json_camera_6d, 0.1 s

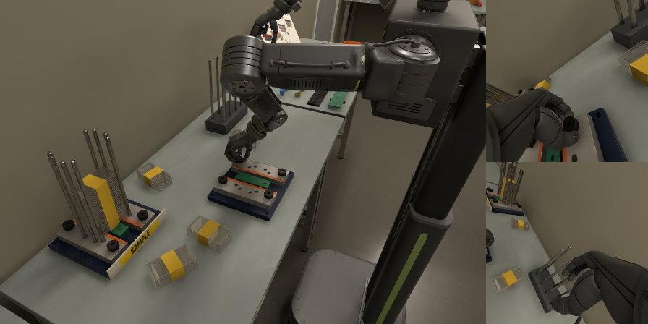R 72 -400 1107, -1 79 61, -100 -2 1, 38, tips 13 14 104, 20 65 106, 5 65 105, -8 34 55, -18 33 50. L -13 -12 1061, -1 80 60, 99 7 -7, 21, tips 13 -22 104, 20 -55 105, 4 -55 105, -8 -35 47, -18 -35 43. Base. Camera 691, 1 -79 -61
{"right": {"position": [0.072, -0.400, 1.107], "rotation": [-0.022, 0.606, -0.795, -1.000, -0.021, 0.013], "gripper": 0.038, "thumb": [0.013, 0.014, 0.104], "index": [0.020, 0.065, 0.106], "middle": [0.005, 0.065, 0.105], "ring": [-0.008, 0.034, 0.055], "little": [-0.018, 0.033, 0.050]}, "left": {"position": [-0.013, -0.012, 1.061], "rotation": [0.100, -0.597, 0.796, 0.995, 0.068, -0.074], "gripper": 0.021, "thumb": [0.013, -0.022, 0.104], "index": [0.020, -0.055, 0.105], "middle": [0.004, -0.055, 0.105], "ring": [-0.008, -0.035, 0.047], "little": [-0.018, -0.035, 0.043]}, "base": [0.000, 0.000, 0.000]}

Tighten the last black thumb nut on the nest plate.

{"right": {"position": [0.073, -0.400, 1.107], "rotation": [-0.023, 0.608, -0.794, -1.000, -0.020, 0.014], "gripper": 0.038, "thumb": [0.013, 0.014, 0.104], "index": [0.019, 0.065, 0.106], "middle": [0.005, 0.065, 0.105], "ring": [-0.008, 0.034, 0.055], "little": [-0.018, 0.032, 0.050]}, "left": {"position": [-0.014, -0.010, 1.060], "rotation": [0.379, -0.560, 0.737, 0.926, 0.238, -0.294], "gripper": 0.006, "thumb": [0.013, -0.040, 0.098], "index": [0.019, -0.046, 0.102], "middle": [0.004, -0.047, 0.102], "ring": [-0.009, -0.035, 0.047], "little": [-0.017, -0.034, 0.044]}, "base": [0.000, 0.000, 0.000]}
